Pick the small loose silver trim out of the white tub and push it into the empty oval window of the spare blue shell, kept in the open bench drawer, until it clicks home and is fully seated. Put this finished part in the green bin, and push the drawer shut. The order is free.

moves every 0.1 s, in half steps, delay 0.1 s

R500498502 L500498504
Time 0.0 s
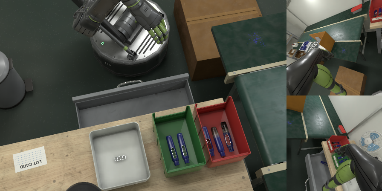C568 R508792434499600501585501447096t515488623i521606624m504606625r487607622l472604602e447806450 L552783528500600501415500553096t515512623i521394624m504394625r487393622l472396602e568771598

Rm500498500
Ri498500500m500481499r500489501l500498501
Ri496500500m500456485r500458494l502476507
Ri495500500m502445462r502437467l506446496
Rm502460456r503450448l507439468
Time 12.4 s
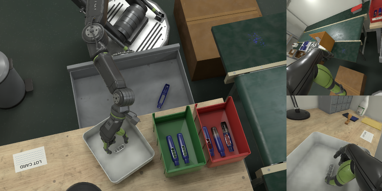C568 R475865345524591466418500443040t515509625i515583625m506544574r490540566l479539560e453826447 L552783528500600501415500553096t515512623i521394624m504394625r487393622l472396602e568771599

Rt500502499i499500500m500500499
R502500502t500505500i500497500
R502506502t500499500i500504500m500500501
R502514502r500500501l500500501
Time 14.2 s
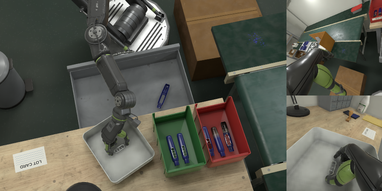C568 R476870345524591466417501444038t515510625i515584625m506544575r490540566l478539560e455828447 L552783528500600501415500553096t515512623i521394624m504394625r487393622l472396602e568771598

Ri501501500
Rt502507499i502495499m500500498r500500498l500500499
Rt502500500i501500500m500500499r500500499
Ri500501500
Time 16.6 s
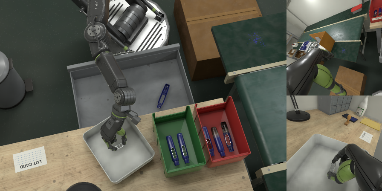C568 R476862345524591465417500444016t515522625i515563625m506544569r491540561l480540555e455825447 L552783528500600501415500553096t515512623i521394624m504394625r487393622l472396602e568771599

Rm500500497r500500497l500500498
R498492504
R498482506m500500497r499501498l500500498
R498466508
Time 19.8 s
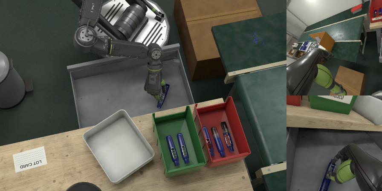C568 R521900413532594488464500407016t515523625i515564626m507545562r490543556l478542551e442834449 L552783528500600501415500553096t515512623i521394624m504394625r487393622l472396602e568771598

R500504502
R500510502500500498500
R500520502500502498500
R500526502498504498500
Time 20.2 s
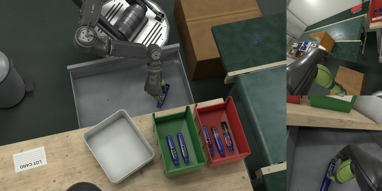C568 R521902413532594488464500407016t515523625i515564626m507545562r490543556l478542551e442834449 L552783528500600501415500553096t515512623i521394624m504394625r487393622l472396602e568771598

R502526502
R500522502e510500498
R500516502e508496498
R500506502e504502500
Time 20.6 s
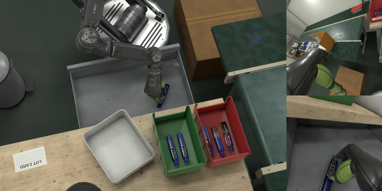C568 R521908413533594487462500407016t515523625i515564626m507545562r490543556l478542551e444836449 L552783528500600501415500553096t515512623i521394624m504394625r487393622l472396602e568771598

hold
hold
hold
hold
hold
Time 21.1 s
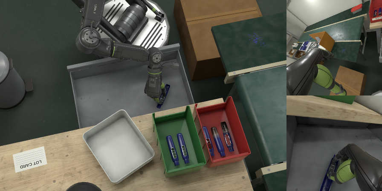C568 R521908414533594487462500407016t515523625i515564626m507545562r490543556l478542551e444836449 L552783528500600501415500553096t515512623i521394624m504394625r487393622l472396602e568771598

hold
R500496500
hold
hold
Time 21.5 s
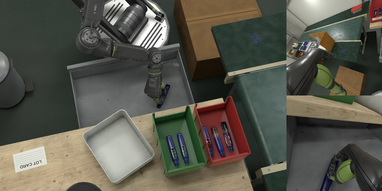C568 R521908413533594487462500407016t515523625i515564626m507545562r490543556l478542551e444836449 L552783528500600501415500553096t515512623i521394624m504394625r487393622l472396602e568771598

hold
hold
R498500500500504500500
R498502500500508498500
R500504502
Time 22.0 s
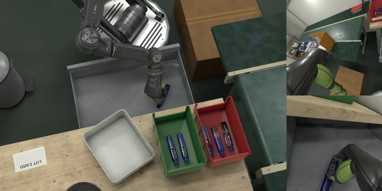C568 R521909413532594486461500408016t515523625i515564626m507545562r490543556l478542551e445836449 L552783528500600501415500553096t515512623i521394624m504394625r487393622l472396602e568771598

R500506502500502500500t500512498i501489497
R500510502t500514497i502487496
R498514502t500516496i502485495
R498516502t501518495i503483494
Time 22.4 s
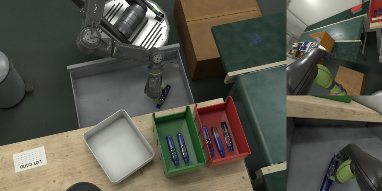C568 R521909413533593485459500409016t516523625i515563626m507545562r490543556l478542551e445836449 L552783528500600501415500553096t515512623i521394624m504394625r487393622l472396602e568771598

R498520502t501520495i503482494
Rt501522494i504480493
R500518504i503480493
R500510504
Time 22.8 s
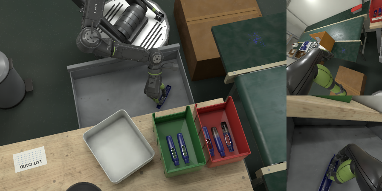C568 R521909413534593485459500409017t517522625i516563625m507545562r490543556l478542551e445837449 L551783528500600500415500553096t515512623i521394624m504394625r487393622l472396602e568771598

R500502504
R500492504
R500480504
R500466502t501519495i503483494
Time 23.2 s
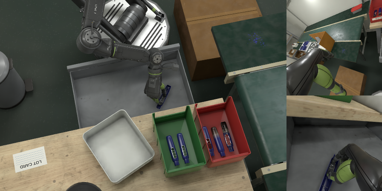C568 R521909413533593485459500409016t516523624i515563626m507545562r490543556l478542551e445836449 L552783528500600501415500553096t515512623i521394624m504394625r487393622l472396602e568771598

R498462502t500513497i501488496
R500476504t500511498i501490497
hold
R500496502
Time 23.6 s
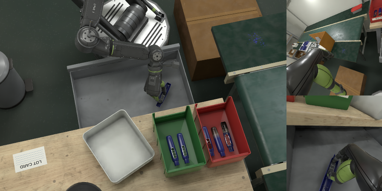C568 R521903413533593485459500409017t515523624i515563626m507545562r490543556l478542551e443835449 L552783528500600501415500553096t515512623i521394624m504394625r487393622l472396602e568771598

hold
hold
R500486502
R500474502
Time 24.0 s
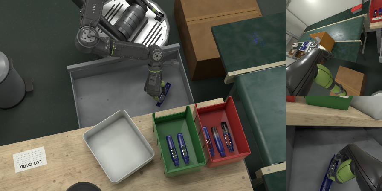C568 R521903413533593485459500409017t515523625i515563626m507545562r490543556l478542551e443835449 L552783528500600501415500553096t515512623i521394624m504394625r487393622l472396602e568771598

R500452500
R500432500498498502500
R502414494496490504500
R506400486492482506500
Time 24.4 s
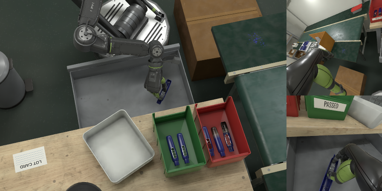C568 R521891412532594485460499408017t515523625i515563626m507545562r490543556l478542551e442832449 L552783528500600501415500553096t515512623i521394624m504394625r487393622l472396602e568771598

R510390478488474508500
R512388472484466510500
R514388466480462510500
R514390460480460510500
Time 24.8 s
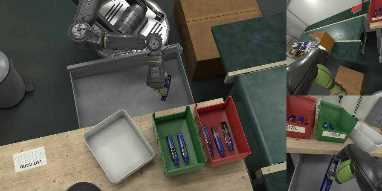C568 R524867406530594483482488402017t515523625i515563626m507545562r490543556l478542551e438827449 L552783528500600501415500553096t515512623i521394624m504394625r487393622l472396602e568771598

R518402450482464508500i502489497
R520416436482470504500i502490497
R524434420484476502500t501513497i502488496e524482496
R526450406488480502500t501515497i502486496m500500501
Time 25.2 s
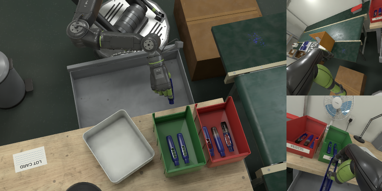C568 R529846390530593478510474404017t515523625i516563626m507545562r490543556l478542551e440823449 L552783528500600501415500553096t515512623i521394624m504394625r487393622l472396602e568771598

R526464402492486502500t501517496i502484495
R524478406492490500500t501519495i502482494
R522490412494492498500t501521495i503480493
R520500418496496500500t502522494i504479492
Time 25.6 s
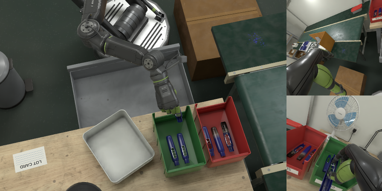C568 R533841371531592476519470407016t515523625i515564626m507545563r490543556l478542551e449821448 L552783528500600501415500553096t515512623i521394624m504394625r487393622l472396602e568771598

R516504426496498500500
R514506438496498500500
R510504458
R506502478
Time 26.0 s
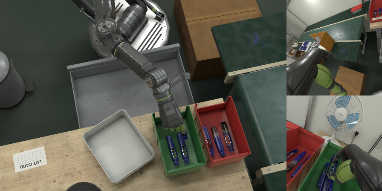C568 R537842355532592476521468408016t515523625i516564626m507545563r490543556l478542551e470819449 L552783528500600501415500553096t515512623i521394624m504394625r487393622l472396602e568771598

R502500492t501519495i502482494
Rt501517496i501484495
Rt500510498i500490497m500500499
Ri501490497
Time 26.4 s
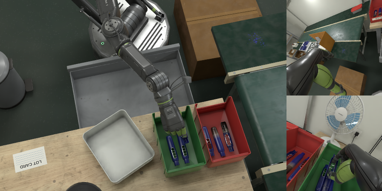C568 R537842354532592475521468408016t515523625i515564626m507545563r490543556l478542551e473819449 L552783528500600501415500553096t515512623i521394624m504394625r487393622l472396602e568771598

hold
Rt501510498
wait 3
R502506506500500498500
R506518508502498496500
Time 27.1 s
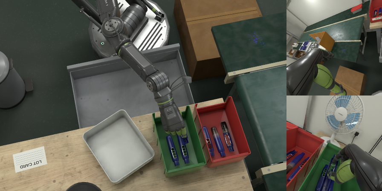C568 R537843353532592475521468408016t515523625i515564626m507545562r490543556l478542551e473819449 L552783528500600501415500553096t515512623i521394624m504394625r487393622l472396602e568771598

R514534508506498492500
R518548510510498488500
R518554512510498488500
R514550510510500490500
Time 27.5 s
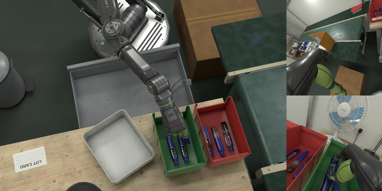C568 R541850355537591480520471407016t515523625i515564626m507545562r490543556l478542551e473823449 L552783528500600501415500553096t515512623i521394624m504394625r487393622l472396602e568771598

R510542510508500490500
R506536510506500492500
R502530506
R502522506
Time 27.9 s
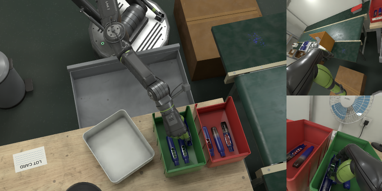C568 R543861356544589485518475405016t515523625i515564626m507545562r490543556l478542551e473828449 L552783528500600501415500553096t515512623i521394624m504394625r487393622l472396602e568771598

R502514506
R500508504m500500501
Rt500507498i501495498m500500502r500499502l500499501
R500498504t500502499i500502499m500499504r500499504l501498505
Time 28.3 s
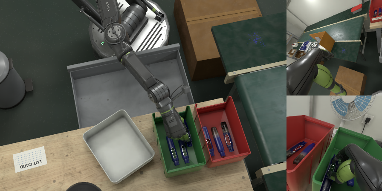C568 R544865357544589486518476405016t515523625i515564626m507545562r490543556l478542551e474830449 L552783528500600501415500553096t515512623i521394624m504394625r487393622l472396602e568771598

Rt500499500i500508500m500499510r500497507l501497506
Rt500498500i500508500m500499506r500498508l501498506
Rr500499505l500499504
Ri500502500m500500502
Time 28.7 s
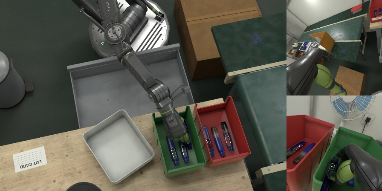C568 R544866357544589486518476405019t515523624i515571625m507544570r490540563l479539557e474830449 L552783528500600501415500553096t515512623i521394624m504394625r487393622l472396602e568771598

Rm500500504r500500501l500500501
hold
R498488504
R496478504
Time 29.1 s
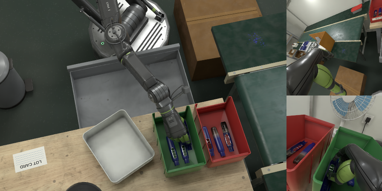C568 R544866357544589486518476405022t515522624i515573625m507544574r490540565l479539559e474830449 L552783528500600501415500553096t515512623i521394624m504394625r487393622l472396602e568771598

R490460504496500500500
R484450506494500498500
R486462506496500498500
hold
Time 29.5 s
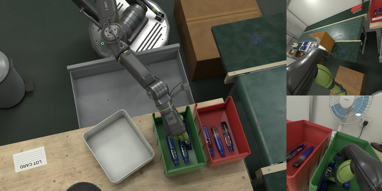C568 R542857357545588483518473405022t515522624i515573625m507544574r490540566l479539559e468827448 L552783528500600501415500553096t515512623i521394624m504394625r487393622l472396602e568771598

hold
hold
R496488506
R490476514t500501500i500499500
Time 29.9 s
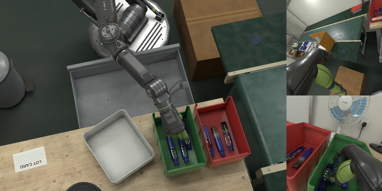C568 R542857357545588483518473405022t515522624i515573625m507544574r490540566l479539559e468827448 L552783528500600501415500553096t515512623i521394624m504394625r487393622l472396602e568771598

R480466534t500506499i500494499m500500499
R474464554t500504500i500495500m499500500
R470468578t500504500i500496500
R472474598t500507501i500493501
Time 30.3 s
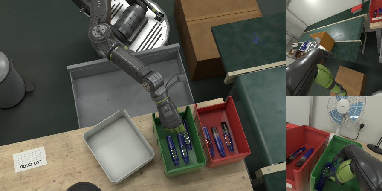C568 R538851363545588483518473405016t515525624i515569625m506544574r490540566l479539559e457825447 L552783528500600501415500553096t515512623i521394624m504394625r487393622l472396602e568771598

R474486612500504502500t500505500i500495500
R476496622502510504500i500494500
R478508626506520506500t500504500i500494500
R478514628508532508500
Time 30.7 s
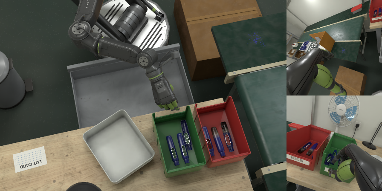C568 R532848387543588481514472405007t515531624i515563626m506544574r490540566l479539559e438825449 L552783528500600501415500553096t515512623i521394624m504394625r487393622l472396602e568771598

R480522626510544510500t500503500
R480526624512550512500t500503499i501495498
R482526624514552512500t500501500i500500499e564494488 Le498500498
R482526622516550512500i500501500e574494488
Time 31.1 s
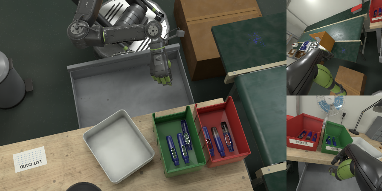C568 R527853414531592475486478403001t515535624i516557626m506544574r490540566l479539559e440825449 L552783528500600501415500553096t515512623i521394624m504394625r487393622l472396602e568771598

R486520598512540510500e566482494
R492514572510528508500e550448500
R492510558508524506500e538428504
R490508554508524504500e536432508
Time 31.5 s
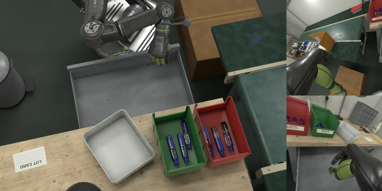C568 R523858435518595476459485410001t515535624i516558625m506544574r490540566l479539559e453820448 L552783528500600501415500553096t515512623i521394624m504394625r487393622l472396602e568771598

R488510562510526504500e544432514
R484518588514536504500e560432520
R480522610516546504500e576434528
R480526620518550504500e578438534
